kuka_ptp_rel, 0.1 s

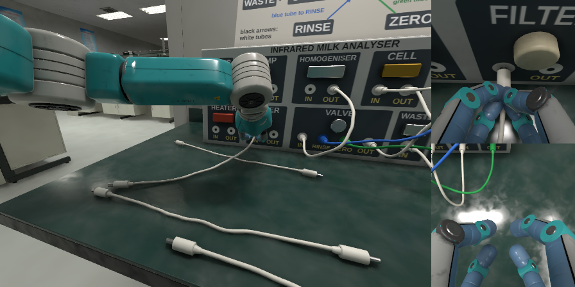R joints 80 102 -58 130 -95 70 9, 448 -368 230, 57 0 -82, -57 -71 -40, 22, tips 0 -18 123, 18 0 123, 0 18 123, -18 0 123. L joints 73 29 -67 86 -157 75 33, 647 82 60, 79 2 -61, 45 -70 56, 0, tips 0 3 122, 6 0 123, 0 -9 122, -10 0 122. Torso joints 339. Base. Head 19 19. Camera 166 30 192, 89 31 -33, 32 -95 0

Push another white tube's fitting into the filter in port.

R: GRIP(22.6)
